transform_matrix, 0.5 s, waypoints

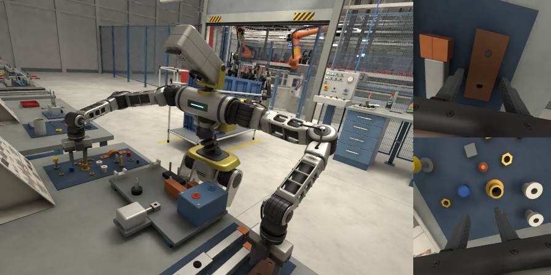R 474 -380 58, 0 -1 -100, -99 15 0, 42. L 346 507 23, -1 0 -100, 11 99 0, 62. Base. Camera 865 646 588, -75 -57 -34, -63 77 10
right matrix: -0.145 -0.989 0.000 0.474 -0.989 0.145 -0.008 -0.380 0.008 -0.001 -1.000 0.058; gripper: 0.042
left matrix: -0.994 0.113 -0.005 0.346 0.113 0.994 -0.001 0.507 0.005 -0.001 -1.000 0.023; gripper: 0.062
base: 0.000 0.000 0.000

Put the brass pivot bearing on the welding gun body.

right matrix: -0.256 -0.967 0.000 0.439 -0.967 0.256 0.001 -0.406 -0.001 0.001 -1.000 0.058
left matrix: -0.994 0.113 -0.001 0.345 0.113 0.994 -0.001 0.507 0.001 -0.001 -1.000 0.017; gripper: 0.037
